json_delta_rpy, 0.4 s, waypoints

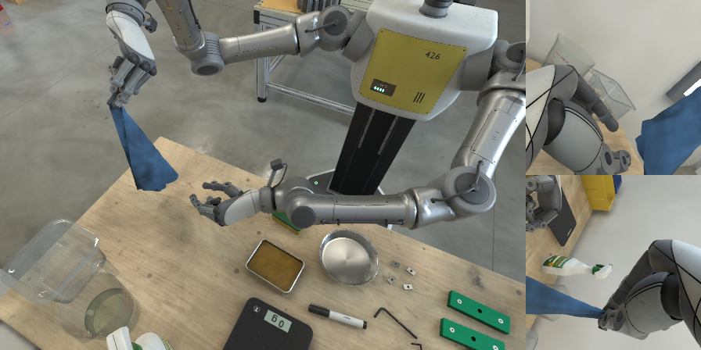R 675 -488 399, 76 -21 -62, 26 97 0, 0, tips 17 43 135, 18 54 135, 7 48 68, -11 47 60. L 666 -349 169, -12 -97 -21, -99 13 -5, 14, tips 15 -29 134, 16 -72 135, 7 -47 80, -11 -43 71. Camera 948 -49 759, -54 -26 -80, -44 90 1

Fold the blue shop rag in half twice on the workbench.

{"right": {"thumb": {"thumb_x": 5.0, "thumb_y": 38.0, "thumb_z": -18.5}, "index": {"index_x": 7.0, "index_y": -34.0, "index_z": -19.1}, "middle": {"middle_x": 0.0, "middle_y": 0.0, "middle_z": 0.4}, "ring": {"ring_x": 0.0, "ring_y": -0.7, "ring_z": 0.3}}, "left": {"thumb": {"thumb_x": -0.4, "thumb_y": 0.1, "thumb_z": 0.0}, "index": {"index_x": -0.3, "index_y": -0.4, "index_z": 0.0}, "middle": {"middle_x": -0.1, "middle_y": 0.2, "middle_z": -0.4}, "ring": {"ring_x": 0.0, "ring_y": 0.0, "ring_z": 0.1}}}
